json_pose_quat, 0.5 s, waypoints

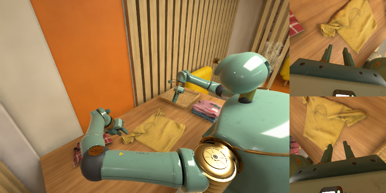R 582 -238 905, -1 50 -86, 70 -61 -36, 35. L 582 246 906, -1 -50 -87, -70 -61 36, 35. Base. Camera 37 504 1477, 67 -55 -50, -66 -75 -6
{"right": {"position": [0.582, -0.238, 0.905], "rotation": [0.243, -0.893, -0.368, -0.094], "gripper": 0.035}, "left": {"position": [0.582, 0.246, 0.906], "rotation": [0.241, 0.894, -0.367, 0.094], "gripper": 0.035}, "base": [0.000, 0.000, 0.000]}

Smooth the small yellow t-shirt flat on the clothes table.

{"right": {"position": [0.528, -0.226, 0.929], "rotation": [0.151, -0.779, -0.603, -0.085]}, "left": {"position": [0.524, 0.226, 0.928], "rotation": [0.149, 0.779, -0.603, 0.088]}}
